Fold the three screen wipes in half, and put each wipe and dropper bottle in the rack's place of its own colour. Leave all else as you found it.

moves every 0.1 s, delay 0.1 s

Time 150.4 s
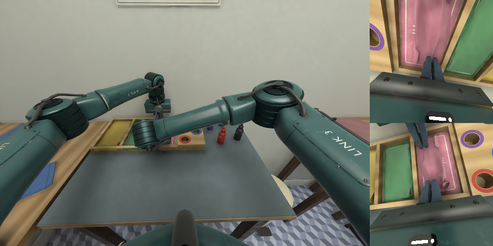C537 R473593346495575566600500508005e548531312 L469595375500600504400500496005e427541311 E500537

hold
R500503501 L500502501
hold
R500502500
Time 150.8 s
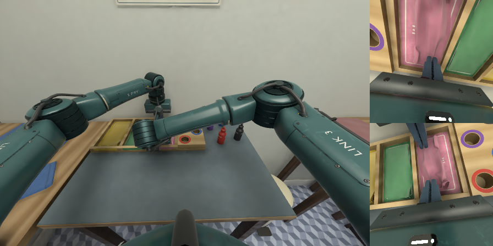C537 R473593346495575566600500508003e548531312 L469595375500600504400500496002e427541311 E500537

hold
hold
R500500500500499500500 L500500500500496500500
R499498500500498500500 L500498501500493500500
R499494500 L501494501
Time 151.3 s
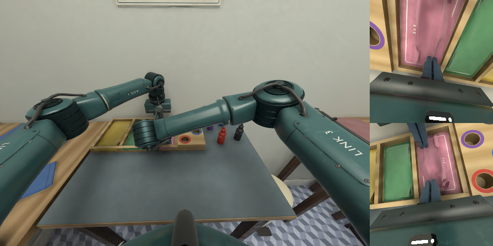C537 R473593346494575566600500509003e548531312 L469594375499600504400500493002e427541311 E500537

R499490499500501500500 L502491501
R500487499 L501488500500501500500
R499486500500502500500 L501487500500502500500
R499486500 L500487500500502500500
